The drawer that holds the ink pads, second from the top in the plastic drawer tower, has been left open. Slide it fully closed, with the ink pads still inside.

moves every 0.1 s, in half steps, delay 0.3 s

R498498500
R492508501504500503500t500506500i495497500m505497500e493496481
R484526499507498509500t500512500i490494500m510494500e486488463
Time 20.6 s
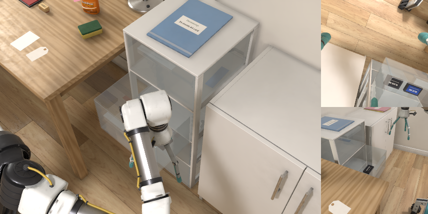C552 R495784417503600498436503577175t500404700i583548700m417548700e490752333

R472558499513496518500t500512500i490494500m510494500e474490439
R462590500520494528500t500511500i491495500m509495500
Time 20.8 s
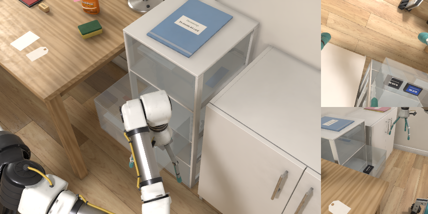C552 R495784417503600498436503577175t500404700i583548700m417548700e490752333

R451612504527494533500t500511500i490495500m510495500
R446620509529496531500t500511500i491495500m509495500
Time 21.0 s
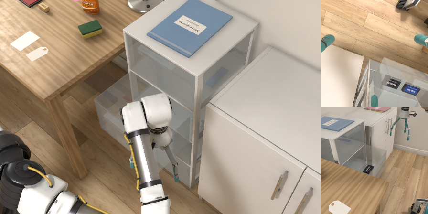C552 R493787417500600501436499577160t500414700i575543700m425543700e490751331

R443618517532498530500t500511500i491495500m509495500
R442616523532498528500t500511500i491494500m509494500
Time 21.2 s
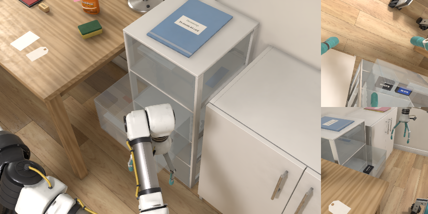C552 R490796418491599506435489575147t500421700i569540700m431540700e487751325

R441612529535500524500t500511500i491494500m509494500
R438606534535504520500t500511500i490494500m510494500
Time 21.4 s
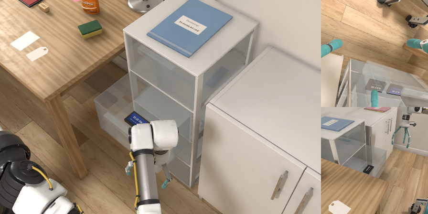C552 R485806419481597515435476573132t500429700i563536700m437536700e483751318

R434600542538508514500t500511500i490495500m510495500
R431598548539510510500t500511500i490495500m510495500
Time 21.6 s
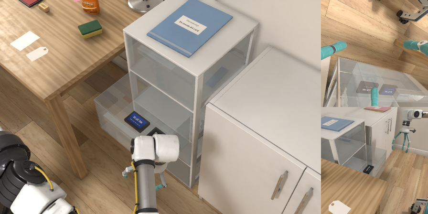C552 R479816422473593524437464569117t500436700i557533700m443533700e480752314

R432592556539514506500t500512500i490494500m510494500
R435586564540518503500t500512500i490494500m510494500
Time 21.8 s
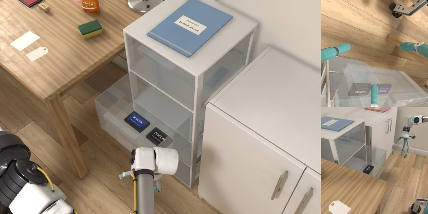C552 R474825425468589534441454566102t500444700i550529700m450529700e477753311

R440576571541522499500t500512500i490494500m510494500
R443564576539524494500t500512500i489494500m511494500
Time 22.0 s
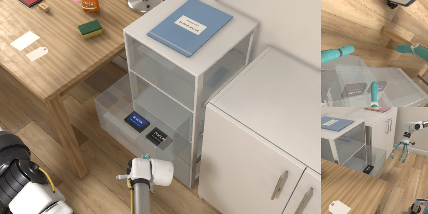C552 R468834430466583544444445562088t500451700i544526700m456526700e475756309

R447550576538526490500t500513500i489494500m511494500
R451538577538528488500t500513500i489494500m511494500
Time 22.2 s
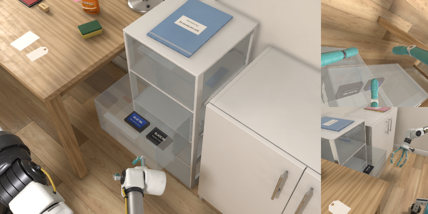C552 R463841436468577555448437558072t500460700i537521700m463522700e473760308

R457526576536530488500t500513500i489494500m511494500
R465514577536530488500t500513500i489493500m511493500
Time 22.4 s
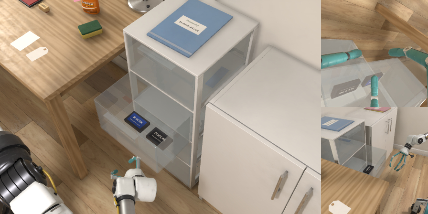C552 R459846442474571566451432554056t500468700i530518700m470518700e470766308

R479508580533532485500t500507500i489493500m511493500
R491504582531532485500t500506500i495497500m505497500
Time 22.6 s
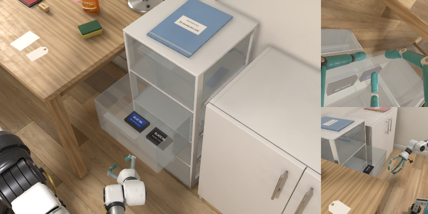C552 R455849449481564575452428550039t500477700i523514700m477514700e465775308

R505502578524528488500i495497500m505497500
R519500568518520491500t500506498i494497498m506497498
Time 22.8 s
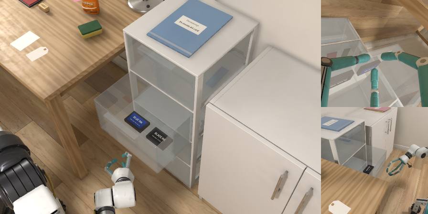C552 R453850456490556582454424546022t500486700i516509700m484509700e455788309

R531500560509512493500t500512495i484491493m516491493
R540498555t500499500i499500500m501500500
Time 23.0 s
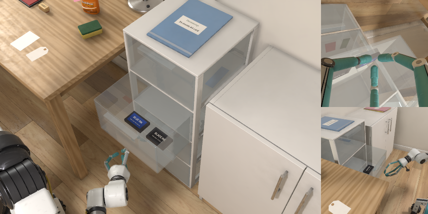C552 R453850463500549587454422543014t500489700i512507700m488507700e442800311

R546496556e527524555
R553496557e541516557
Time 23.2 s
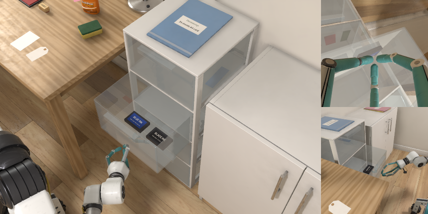C552 R455850469506545589455421542004t500493698i508504699m492504699e433808316

R561498563m494502503e552512563
R566498568m493502503e562506567
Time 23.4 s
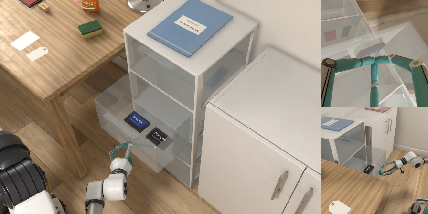C552 R458850473507544590455421542000t500494698i505503698m495503697e432811320

R571496572m492502503e569500572
R578496578m491502503
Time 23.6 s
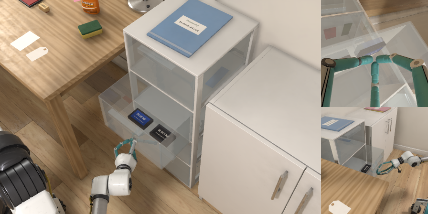C552 R463850479508543590455421542004t500490699i508505699m496503697e435813325

R580494582m490502503
R579494584m490502503
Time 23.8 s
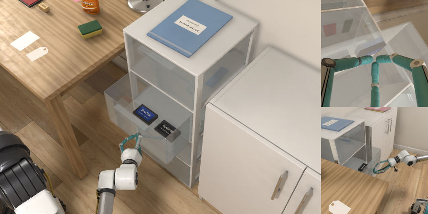C552 R469850484508543590455421542005t500490699i508505699m496504698e439814331

R572496579m490502503
R564498567m490502502
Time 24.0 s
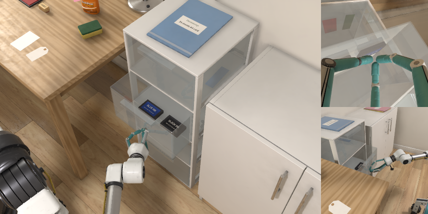C552 R476850491508543590455421542005t500490699i508505699m495505699e445814337

R552500555m491502502
R542500543
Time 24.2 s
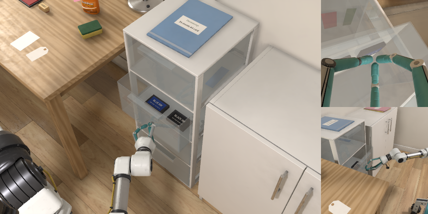C552 R482850498508543590455421542006t500490699i508505699m494505699e451813345

R533498534
R526498527m494500502
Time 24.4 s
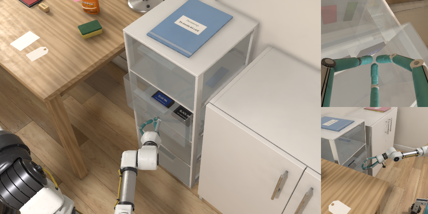C552 R488850504507543590455421542008t500490699i508505699m491506700e456812351

R519496521
R513496518
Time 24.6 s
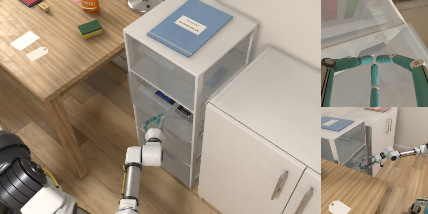C552 R492851508507543590455421542009t500490699i508505699m490506700e459811356

R508496513m496499501
R508498511
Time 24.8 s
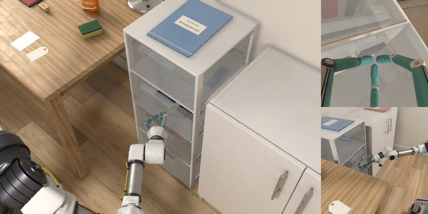C552 R494851510508543590455421542009t500490699i508505699m490506700e461810358

R504500511
R503500509
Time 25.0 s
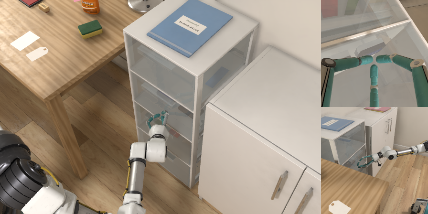C552 R495850511508543590455421542008t500490699i508505699m490505700e462809360

hold
Rm488501503
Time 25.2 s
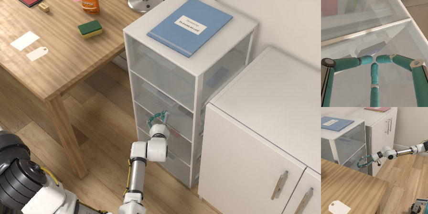C552 R496850512508543590455421542006t500490699i508505699m494505698e463809361

Rm487502504
Rt500499500i501500500m485502504
R491496490t500494500i506503500m479506504
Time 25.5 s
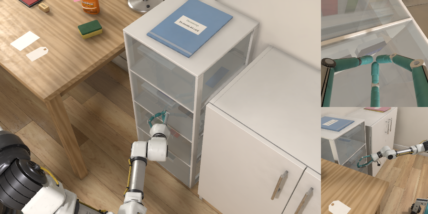C552 R496850512508543590455421542004t500490699i508505699m496504698e463809361

R480494472t500488500i510506500m471510504
R466488446t500485500i514508500m465514502
R456482420t500484500i515508500m465516500
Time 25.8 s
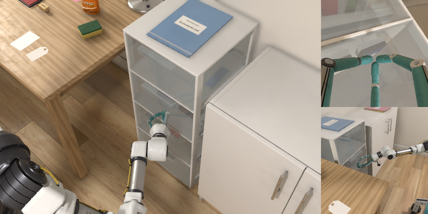C552 R496850512508543590455421542005t500490699i509505699m496504698e463809362

R445480406t500484500i515508500m475514498
R443476402t500484500i515509500m496506499
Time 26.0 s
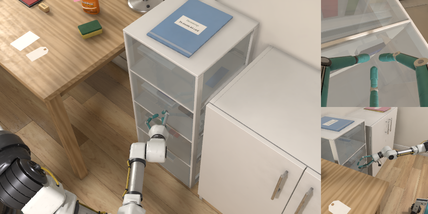C552 R494850510508544590455421542028t500480699i516510699m480510700e462809360

R443476405t500484500i515509500m503503500
R448476410t500483500i515509500m501503500
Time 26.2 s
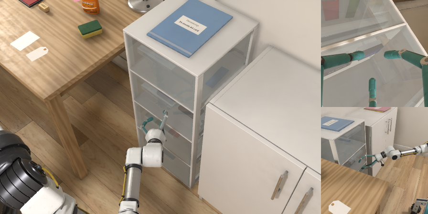C552 R491849502508544590455422542061t500469699i526515700m456520700e460810353

R452478419t500483500i514508500m493506500
R459482430502500500500t500484500i514508500m488507500
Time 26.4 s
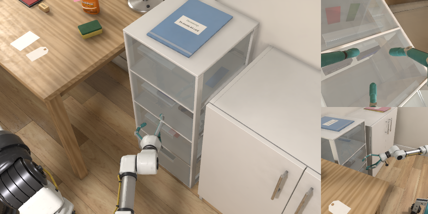C552 R486847494508544589455422543078t500458699i536521700m453525699e457810344

R465486444t500484500i515508500m486508500
R472490459t500484500i515509500m485508500
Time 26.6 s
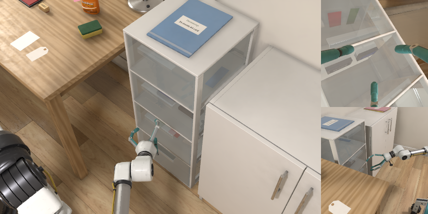C552 R482846488508544589455422543089t500450699i543525700m454526699e453809336

R480492474t500484500i515509500m485509500
Rt500484500i514509500m486508500
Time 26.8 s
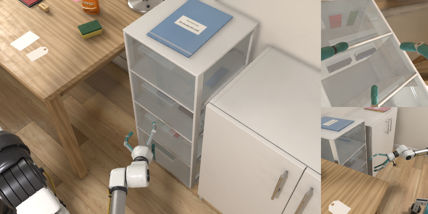C552 R478844480508544590455421542115t500435700i555532700m445532700e451807329

Rt500484500i514508500m486508500
Rt500488500i510506500m489506500
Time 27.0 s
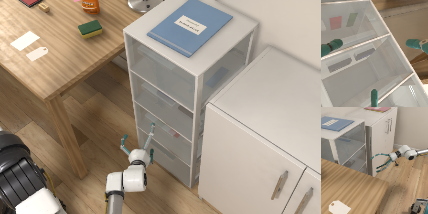C552 R476843477508543590455421542139t500424700i566538700m435538700e449806325

hold
Rm499501500
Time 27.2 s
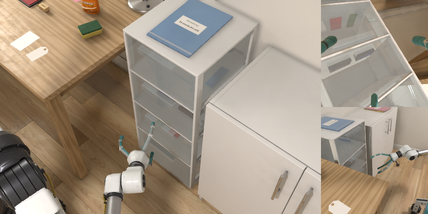C552 R475843476508543590455421542162t500413700i576544700m425543700e448806323

hold
R498496500
